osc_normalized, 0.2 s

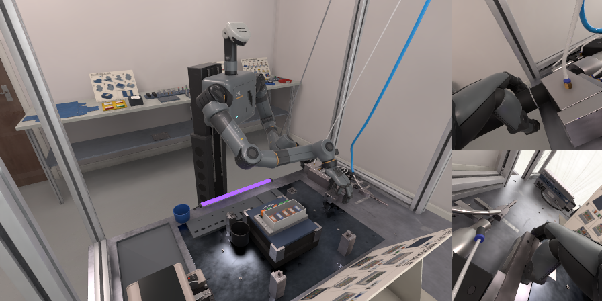R 638 -45 18, 0 1 -100, 89 -45 0, 61, tips 16 9 124, 27 87 125, 6 87 124, -13 42 57. L 446 186 1, 30 13 -95, -39 -89 -25, 60, tips 17 -8 124, 27 -85 125, 6 -85 125, -16 -85 121. Base. Camera 684 -999 692, -50 73 -47, 83 55 -3

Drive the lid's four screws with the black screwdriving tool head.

[0.000, 0.000, 0.000, 0.000, 0.000, 0.000, 0.04, 0.000, 0.000, 0.000, 0.000, 0.000, 0.000, 0.000, 0.000, 0.000, 0.000, 0.000, 0.000, 0.000, 0.000, 0.000, 0.000, 0.000, 0.000, -0.07, 0.000, 0.000, 0.000, 0.000, 0.000, 0.000, 0.000, 0.000, 0.000, 0.001, 0.006, 0.000, 0.000, 0.000, 0.000]
